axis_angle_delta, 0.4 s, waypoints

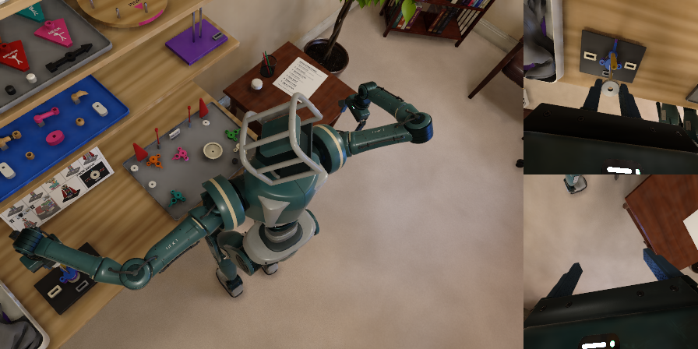R 169 -518 226, 0 0 -100, 99 -17 0, 110. L 201 736 237, 0 0 -100, 27 -96 0, 31. Base. Camera -331 508 1553, 31 -36 -88, -54 -83 15

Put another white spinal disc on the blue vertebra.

right position: 0.0 0.0 0.0
left position: 0.0 0.1 -0.8; gripper: 0.0
base: 0.0 0.0 0.0
